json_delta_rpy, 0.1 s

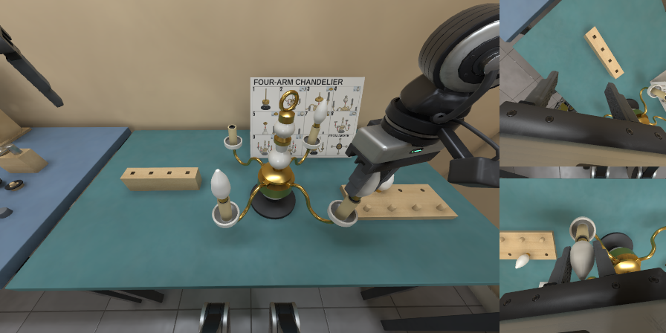R 308 -206 232, 1 0 -100, -24 97 -1, 33. L 365 354 356, 20 8 -98, 64 -77 7, 76. Base. Head 0 46. Camera 121 0 477, 70 0 -72, 0 -100 0

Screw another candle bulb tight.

{"right": {"rotation": {"roll": -0.1, "pitch": 0.1, "yaw": -12.1}, "grip": 0.00}}
